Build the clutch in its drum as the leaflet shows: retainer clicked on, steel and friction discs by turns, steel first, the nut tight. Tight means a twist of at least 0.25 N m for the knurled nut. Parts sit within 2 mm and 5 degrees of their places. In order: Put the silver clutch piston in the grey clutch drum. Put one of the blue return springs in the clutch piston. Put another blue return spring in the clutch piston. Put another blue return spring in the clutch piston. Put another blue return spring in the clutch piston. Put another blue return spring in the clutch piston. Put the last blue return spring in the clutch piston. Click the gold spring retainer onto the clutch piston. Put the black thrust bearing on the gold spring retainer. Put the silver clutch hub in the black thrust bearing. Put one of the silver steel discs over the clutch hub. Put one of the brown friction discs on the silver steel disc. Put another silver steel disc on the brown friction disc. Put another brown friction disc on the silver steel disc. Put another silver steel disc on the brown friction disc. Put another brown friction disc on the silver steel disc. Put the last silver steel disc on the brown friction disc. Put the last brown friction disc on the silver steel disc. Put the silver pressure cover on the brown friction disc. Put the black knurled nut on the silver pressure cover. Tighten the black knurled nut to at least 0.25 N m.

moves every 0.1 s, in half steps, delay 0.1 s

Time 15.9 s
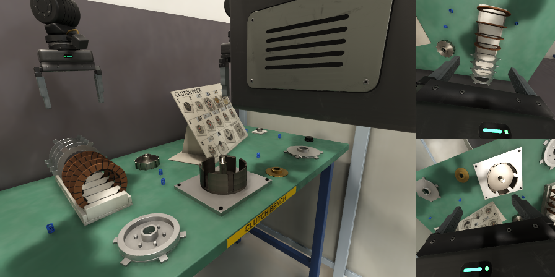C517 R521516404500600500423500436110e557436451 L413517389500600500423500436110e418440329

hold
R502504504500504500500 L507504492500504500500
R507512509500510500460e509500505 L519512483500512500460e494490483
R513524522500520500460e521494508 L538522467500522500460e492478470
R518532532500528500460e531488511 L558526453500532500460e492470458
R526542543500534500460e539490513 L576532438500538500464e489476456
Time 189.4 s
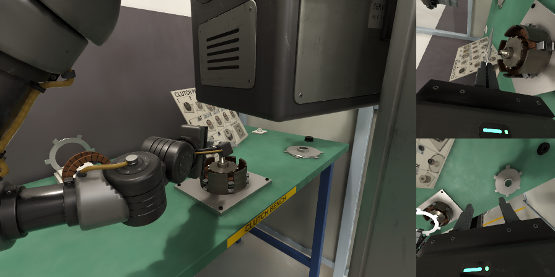C517 R563523448500600500590500543057e620433449 L499547383532519593491598483002e420535290

L523542486502494494500
L512538495
L504528499
L502514499
L501506498
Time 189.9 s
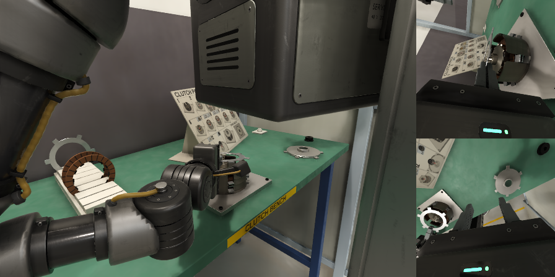C517 R563524448500600500590500543057e620433449 L504556381528518594495598483002e430541285

L501502498
hold
hold
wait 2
L498508501
L496516501502498501500
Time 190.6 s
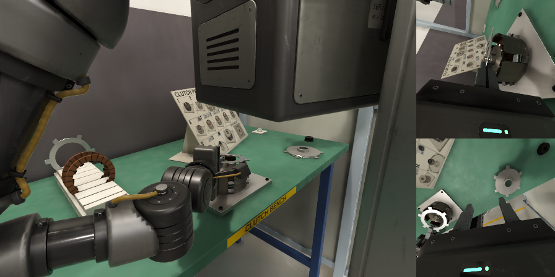C517 R563524448500600500590500543057e620433449 L504556381528518594495598483002e430541285

L496520501
L500516500500500500515
L500510500500500500506
L499504498
L497498489
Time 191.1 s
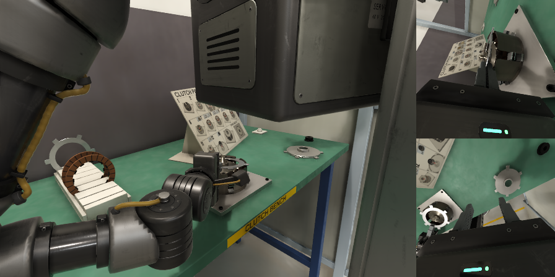C517 R563524448500600500590500543057e620433449 L503560381528517594495598483003e430542285

L495494482
L491494472
L490494470
L493496473
L495496482e490492493
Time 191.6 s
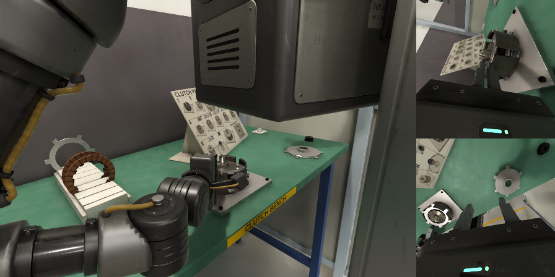C517 R563524448500600500590500543057e620433449 L502559376528517595495598483006e429539281

L497500491
L499500498
hold
hold
hold
L497484495
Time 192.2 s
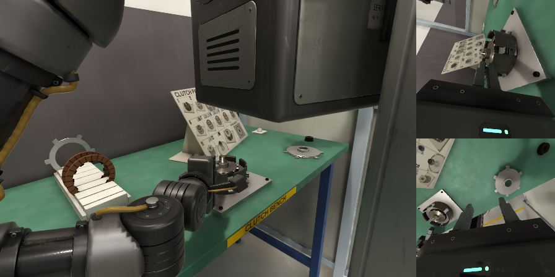C517 R563524448500600500590500543057e620433449 L501559374528517595495599483006e428538280

L493468494499504502500
L492466500497512510500
L490476512494520519516
L484482525495526524500
L477486535495528526500
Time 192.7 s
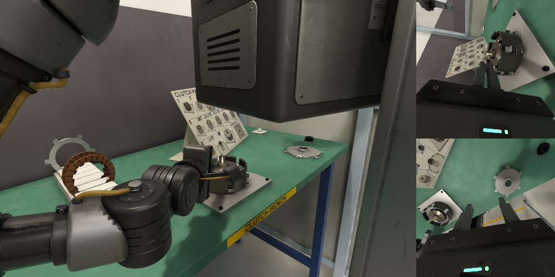C517 R563523447500600500590500543057e620433449 L499553374533521592487598482007e422534281

L469490543494530527500
L461494547493530529500
L457496548492530529500
L454496543492530527500
L453498540492530527500
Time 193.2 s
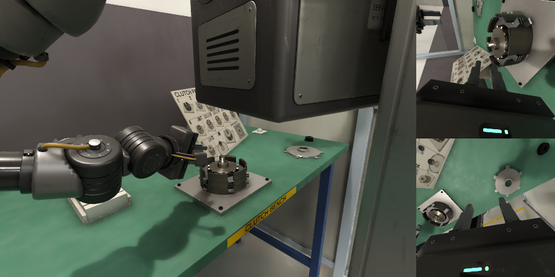C517 R563524448500600500590500543057e620433449 L492551384548535580460590484022e403517297

L454500536492530529500
L455500533492530529500
L456498529492530527500e474428553
L455498524492530529500
L455498520492530529500
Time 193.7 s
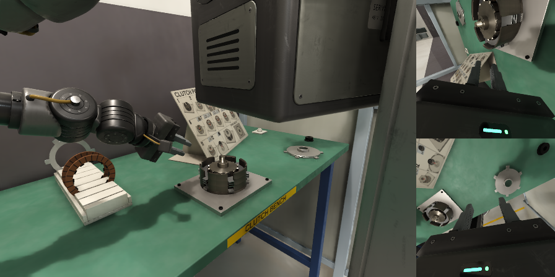C517 R563523448500600500590500543057e620433449 L480550393556553564436577492022e393498310

L454496516492530529500
L455494512492530527500
L457492506494530527500
L456492502494530527500
L455490497492530529500
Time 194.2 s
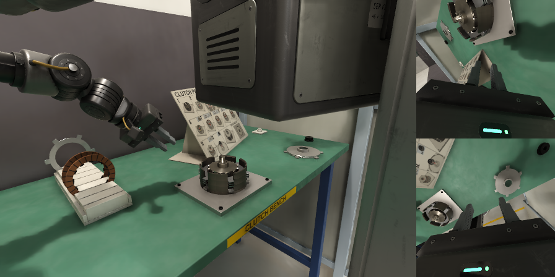C517 R563524448500600500590500543057e620433449 L468549397555570545420559507022e390484320

L454488495492530529500
L451488490493530529500
L448486487493530529500
L445486482492530529500
L444484479492530527500e500452521
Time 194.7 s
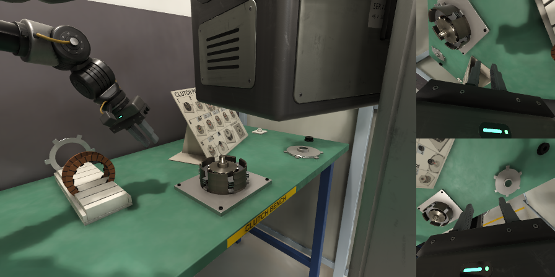C517 R563524448500600500590500543057e620433449 L455546395545585527412538527022e390473327

L440480476492530527500
L437478473493528529500
L434478470493530529500
L432480468492530529500
L430482467492530527500e505450504
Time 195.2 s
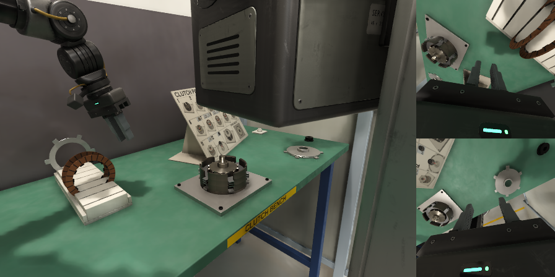C517 R563523448500600500590500543057e620433448 L439541389528595512414519548022e390462329

L431484465492530527500e506438502
L434488468493530529500e509436505
L440494470494528527500e512442508
L452508478494522521500
L467522486496514513500
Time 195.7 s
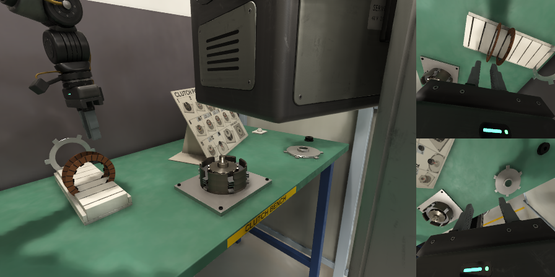C517 R563524448500600500590500543057e620433449 L422538381506600502427503568022e391448329

L483534493
L492536498
L500524500
L502512501
hold
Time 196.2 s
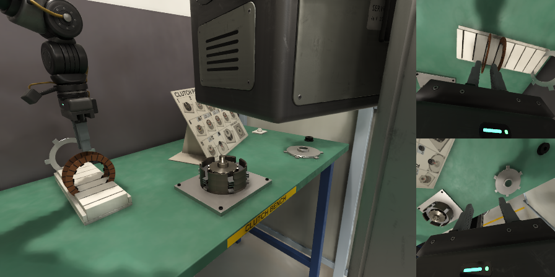C517 R563524448500600500590500543057e620433449 L418544379501600500431501572022e391451330

hold
hold
hold
hold
L501510502
L501522502
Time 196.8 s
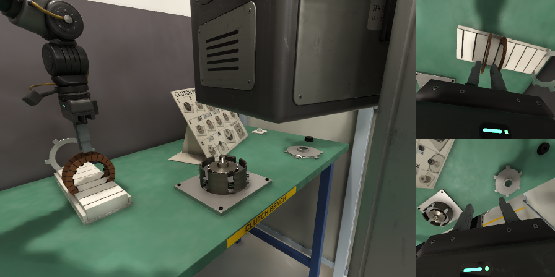C517 R563524448500600500590500543057e620433449 L418545379500600500431500572022e391451331

L501528502499502502500
L500528500
L500524500
L502520501
L502510501
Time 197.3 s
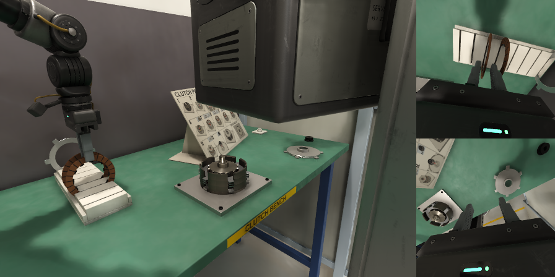C517 R563524448500600500590500543057e620433449 L418552380500600500431500573022e392455333

hold
hold
L500500500501500498478
hold
hold
hold
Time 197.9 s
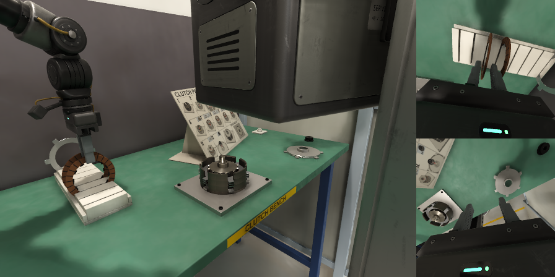C517 R563524448500600500590500543057e620433449 L418552380500600500432500573022e391456333

hold
hold
hold
hold
L500488500
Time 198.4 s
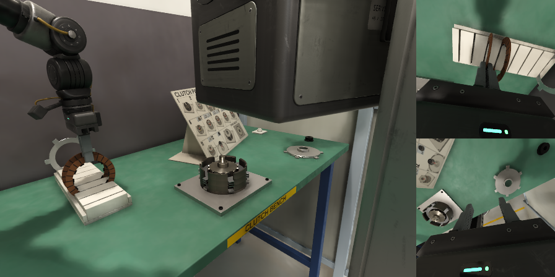C517 R563524448500600500590500543057e620433449 L418552380501600500431500573003e391456333

L500470500
L500452500e502466492
L502444499498498499500
L511450499492498491500
L525462499485494479500
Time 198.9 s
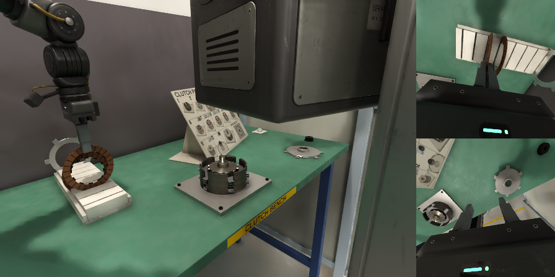C517 R563523448500600500590500543057e620433449 L418544380501600500431501572003e392450331

L539474503481492473500
L557482506477492470500
L571488508478492469500
L579492509479492467500
L581496509478490469500
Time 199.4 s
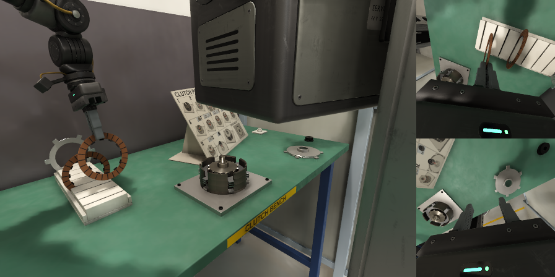C517 R563524448500600500590500543057e620433449 L430538381523596484430528566003e394449338

L583498508476492468500e519522549
L585500510476492468500e516528546
L585502510478490469500e517536541
L586504511479490467500e518544537
L585504510479492467500
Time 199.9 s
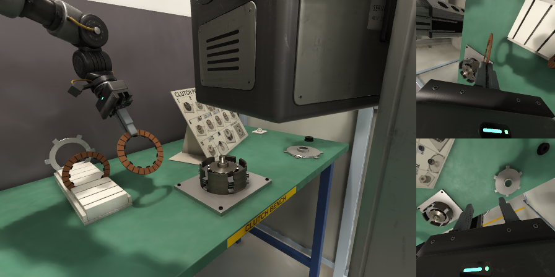C517 R563523448500600500590500543057e620433449 L451537383550581469437559552003e398456349

L582506512478492469500
L581508514478490469500
L582510520478490469500
L583512524479490467500
L581516528476492468500
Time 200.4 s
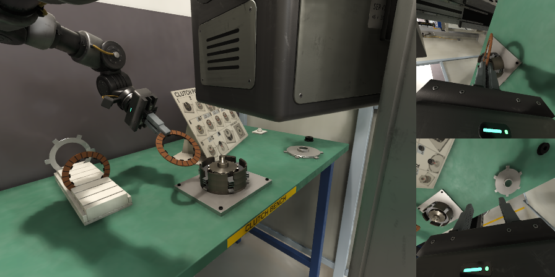C517 R563524448500600500590500543057e620433449 L472539387572556460454582533003e404470358

L580522532476490468500
L576528533478490469500
L568534530480490469500
L553542524484492477500
L533548516489496486500
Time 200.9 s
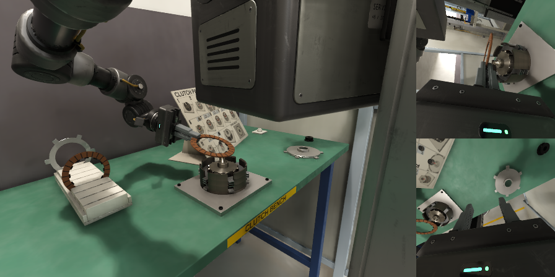C517 R563524448500600500590500543057e620433449 L492545394587525458478597512003e416489368

L515546506495498494500
L506540502
L500528500
L498514499
hold
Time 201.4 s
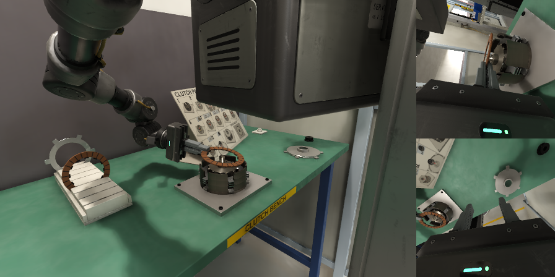C517 R563524448500600500590500543057e620433449 L496556397589517458484598507003e425497373

L500502500
hold
hold
L501498498
hold
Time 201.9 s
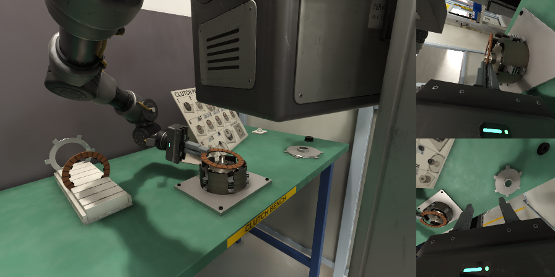C517 R563524448500600500590500543057e620433449 L496556397589518458484598507003e425498373

hold
L500500500
hold
hold
L502508501
L504516501
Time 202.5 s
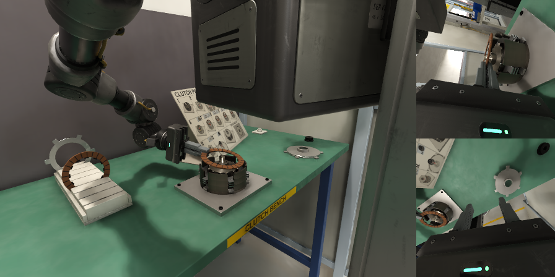C517 R563524448500600500590500543057e620433449 L496556397589518458484598507003e425498373

L504520501
L501516502500498500514
L500510500500498500505
L496502499
L491498503
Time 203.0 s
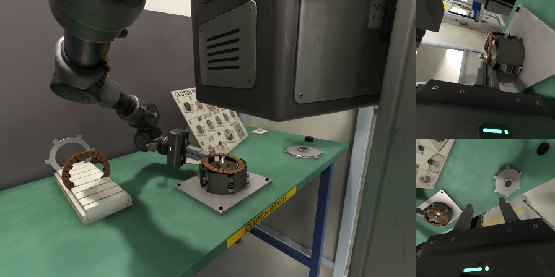C517 R563524448500600500590500543057e620433449 L497560397590518459484598507003e427500374

L481502509
L475496514
L473494515
L476494510
L483494508
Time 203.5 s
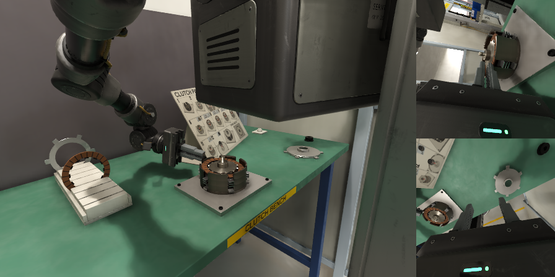C517 R563524448500600500590500543057e620433449 L492560399590518459484598507006e428497376

L491498503
L498500501
hold
hold
hold
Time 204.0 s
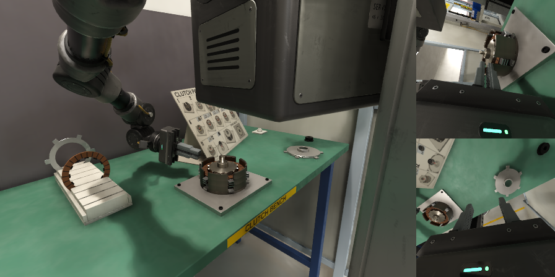C517 R563524448500600500590500543057e620433449 L490559400590518459484598507006e429496377

L493482502
L486464504503502503516
L475450501511504514500
L462450493517506522500
L439454486521508529500
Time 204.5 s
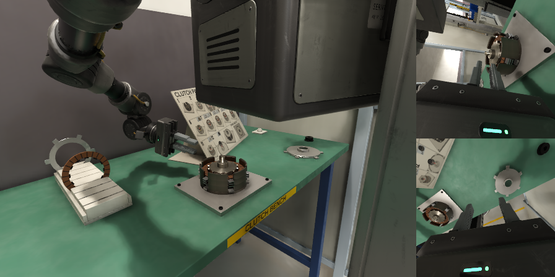C517 R563524448500600500590500543057e620433449 L486552401588525459478597512022e424490376

L420462483522510531500e447404474
L406470481522510531500
L399474483522510531500
L392480485524510532500
L389484488523510534500
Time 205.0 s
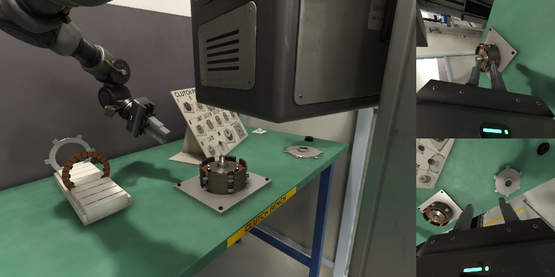C517 R563524448500600500590500543057e620433449 L464543397574555460455583532022e411468368

L390486493521510533500
L390486499521510533500
L394488506522510531500
L396490513521510533500e491462481
L391488522523510534500e494468484
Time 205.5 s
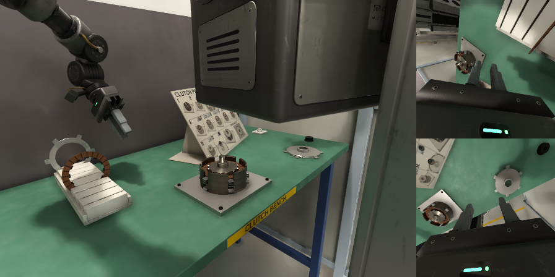C517 R563524448500600500590500543057e620433449 L437540396552580469438560551022e407451362

L390486526523510534500e496474486
L388482534522508531500
L386480539521508533500
L388478548522508531500
L391480553522510531500e509494511
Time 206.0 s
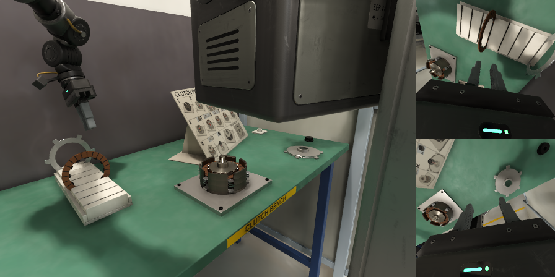C517 R563523448500600500590500543057e620433449 L408536404525596484430529565022e406444359

L391484558520508531500e511512520
L398496556519508528500e510522522
L420516545515506521500e508532521
L449534531510504515500e502544515
L477542516e498540508
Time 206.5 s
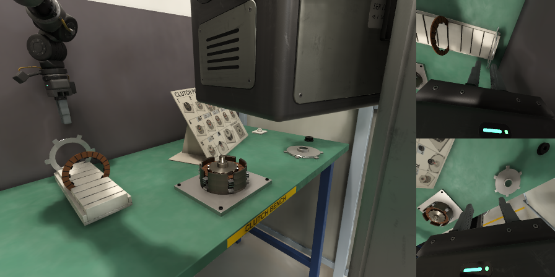C517 R563524448500600500590500543057e620433449 L384535416503600498431503572022e409447363

L494538505
L502526501
L502512501502500501500
L500504500
hold
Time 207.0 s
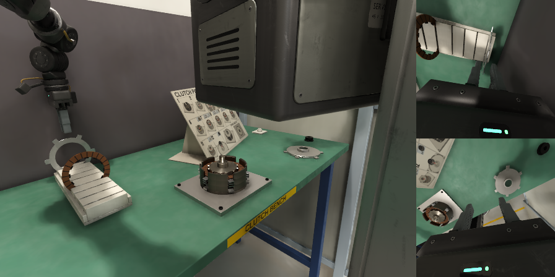C517 R563524448500600500590500543057e620433449 L382541418500600500431500573022e409453364

hold
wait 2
L498514499
L496526501
L498534501
L498532501e503530505
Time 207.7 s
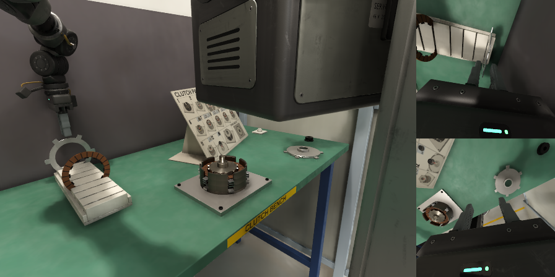C517 R563523448500600500590500543057e620433449 L382545418500600500431500572022e409455364

L500528500e501530502
L501522498e500522500
L501512498e498508499
L501506498
hold
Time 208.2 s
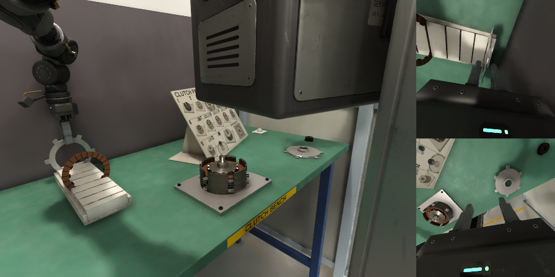C517 R563523448500600500590500543057e620433449 L382551418500600500431500573022e409461365

L499500502500500500478
hold
hold
hold
L501498498
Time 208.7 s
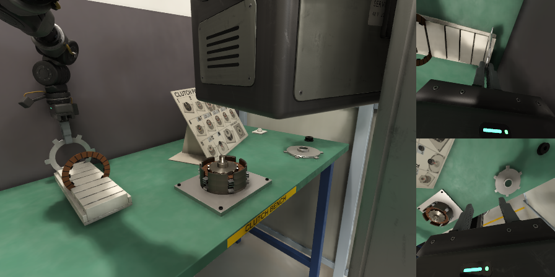C517 R563524448500600500590500543057e620433449 L382551418500600500431500572002e409461366

hold
L500496500
L500478500
L502458501
L504438501499498498500
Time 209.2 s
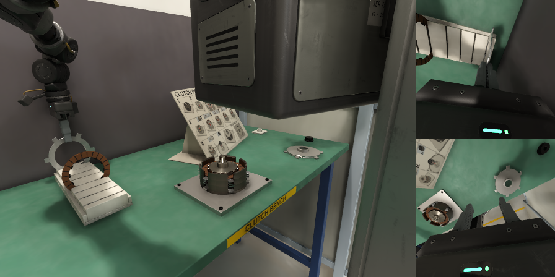C517 R563524448500600500590500543057e620433449 L382548418500600500431500572002e409460365

L511426499498496493500
L533418493496492486500
L560414488495488482500e500440485
L583418481494486477500e497430476
L596424472491484472500e493434467
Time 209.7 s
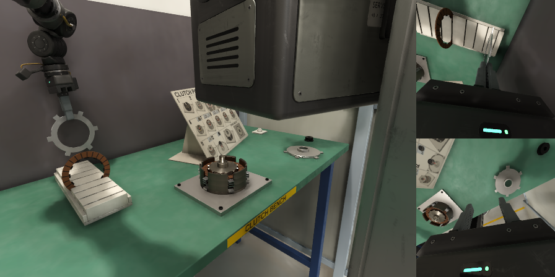C517 R563524448500600500590500543057e620433449 L390529417510599498427509568002e409448364

L604438466490482470500e488446461
L607448463491480468500e482458455
L606462458489480466500e473478448
L603472455490480464500e466502446
L598484456490480464500e461526447
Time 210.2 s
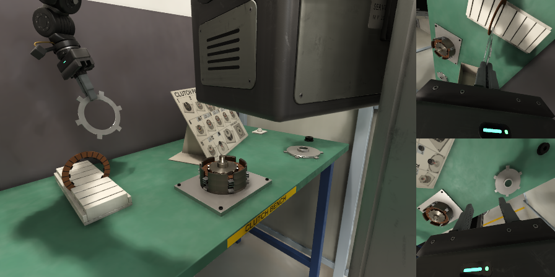C517 R563523448500600500590500543057e620433449 L416516408536593494422534553002e405436353

L595492459490478464500e459542446
L588502463490478464500e461550447
L587508467490478464500
L587514467490480464500
L589520468490480464500
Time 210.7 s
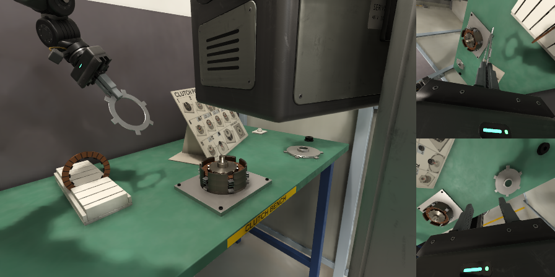C517 R563524448500600500590500543057e620433449 L439515398563578496428560535002e395446339

L591530468490478464500
L590536472490478464500
L593544475490478464500
L594550480490478464500
L596554485490478464500
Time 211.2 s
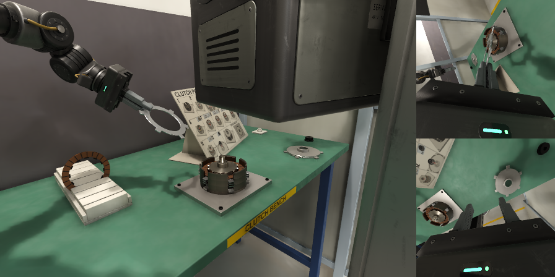C517 R563523448500600500590500543057e620433449 L462524391583555503445582517002e390467328

L600558488490478464500
L599562490492478464500
L594568492492478464500
L585568496491478466500
L575566499491480468500
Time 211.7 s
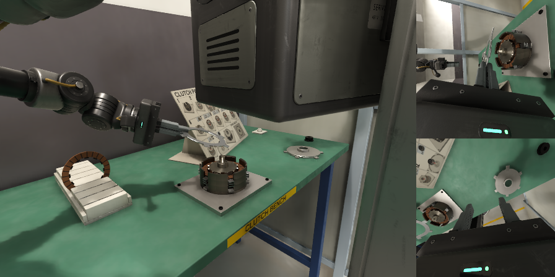C517 R563523448500600500590500543057e620433449 L485540389594529516470595502002e392491323

L554564499494486477500
L534560499497494489500
L516550501
L506538502
L500522500
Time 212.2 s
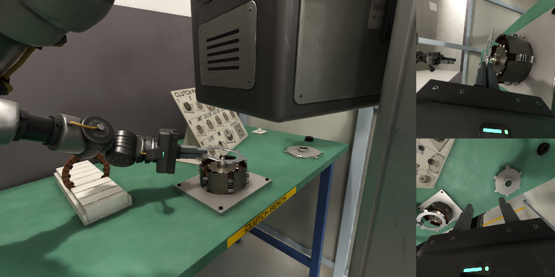C517 R563524448500600500590500543057e620433449 L496554389596517522483598496002e400508324

L498510499
L500502500
hold
hold
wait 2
L500508500501498498500e501500502
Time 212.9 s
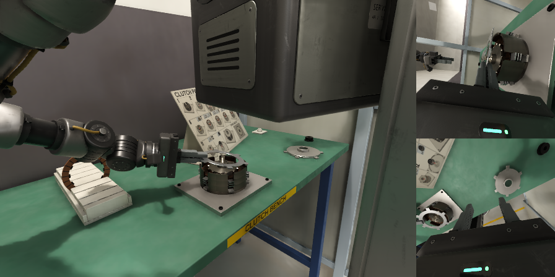C517 R563524448500600500590500543057e620433449 L495556389596518522483598496002e401510324

L502516501
L502518501500498500500
L502516499500498500514
L501510498500500500506
L498504499
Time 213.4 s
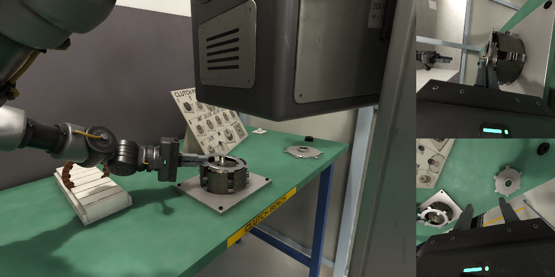C517 R563524448500600500590500543057e620433449 L496560389596517523483599496002e401511325

L490498499
L480496496
L473494494
L469494491
L473496492
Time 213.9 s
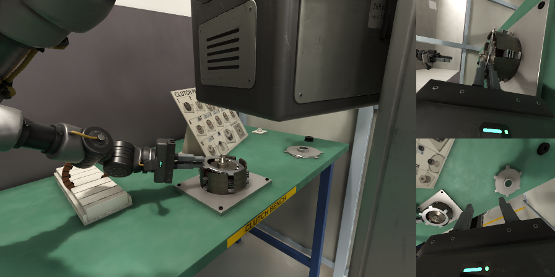C517 R563524448500600500590500543057e620433449 L492560389596517523483598496006e400509323

L481496494
L490498497
hold
L500500500
hold
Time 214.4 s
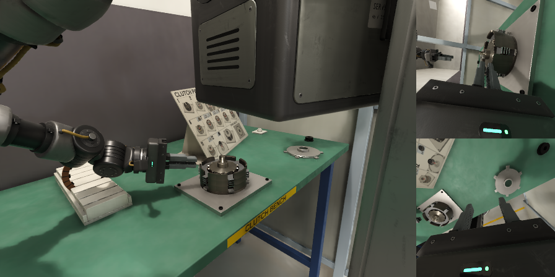C517 R563524448500600500590500543057e620433449 L488559387596517523483599496006e399508321

hold
L496482499
L490468497501500502500
L487466496502506513500
L487474494506514523516
L482476497509518528500
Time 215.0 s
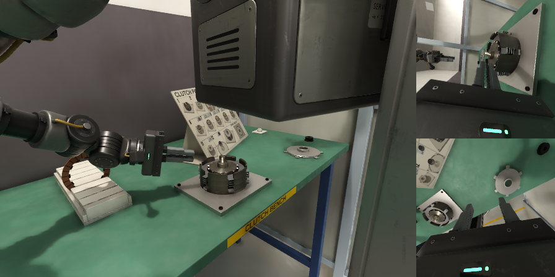C517 R563523447500600500590500543057e620433449 L486554387595522521478597498006e397504320

L473478498509520532500
L463476498509522532500
L453478497509522534500
L445478496509520532500e486430525
L438478498509520532500e488430519
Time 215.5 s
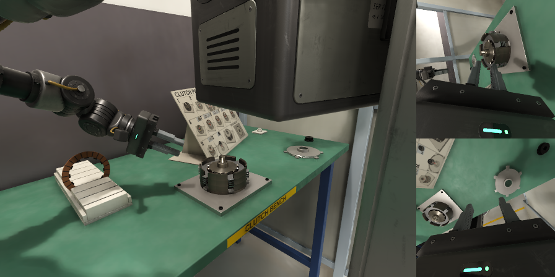C517 R563524448500600500590500543057e620433449 L477548386588547508453587512022e393489326

L432478499509520532500
L427478499507520533500
L421476500509522534500
L419478499509522534500
L417478499509522534500
